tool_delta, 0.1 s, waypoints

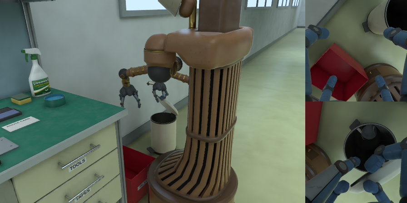R 31 775 1971, -12 99 -8, 85 15 50, 14, tips 0 0 178, 34 0 132, 0 34 133, -34 0 132. L -201 723 1791, 10 96 24, 56 -26 79, 156, tips 0 88 179, 87 0 179, 0 -87 179, -88 0 179. Camera 1307, -1 37 93, 100 2 0

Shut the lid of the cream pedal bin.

R502450603459501500501t500500500i500500500m499500500r500500500 L504402421505498500501t500502500i500500500m500500500r500500500
